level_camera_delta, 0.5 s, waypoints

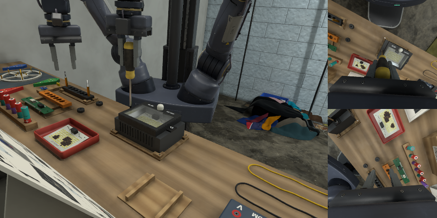R -306 192 689, 0 100 0, -89 0 -46, 39. L -88 149 607, 0 100 -1, 96 0 -29, 29. Base. Camera 1163, 2 43 90, 100 -5 0

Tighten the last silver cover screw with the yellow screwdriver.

R500500500 L499506499500595499471 B500500500
